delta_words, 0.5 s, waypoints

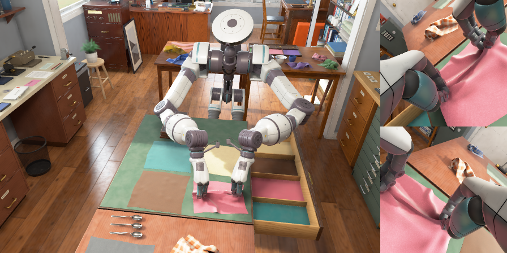R 54 1007 983, 0 100 2, 4 2 -100, 0, tips 18 57 150, 26 71 154, 6 69 153. L 216 1008 994, 0 100 2, 31 -2 95, 0, tips 22 -58 149, 29 -69 154, 6 -66 152. Base. Camera 1849, 0 55 84, 100 0 0

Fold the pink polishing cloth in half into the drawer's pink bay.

R right 1 up 24 away 1t507526487i503476490m501490496 L left 1 up 25t504475487i500523490m501508497 B500500500
